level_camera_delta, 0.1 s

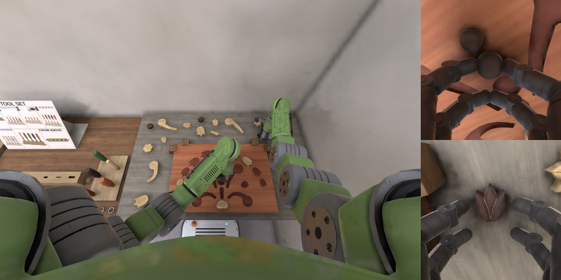R 325 817 499, 0 100 0, 25 0 97, 43, tips 18 -29 147, 18 30 147, -18 30 147, -18 -30 147. L 49 789 243, -8 99 -11, 83 0 -56, 22, tips 18 18 146, 18 -20 146, -18 -6 142, -18 5 142. Base. Head 0 60. Camera 841, 0 87 49, 100 0 0

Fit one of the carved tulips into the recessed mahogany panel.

R499504500500500500501t500500500i500500500m500500500r500500500 L499504499508501494485t500484493i500526489m500510495r500491496 B500500500
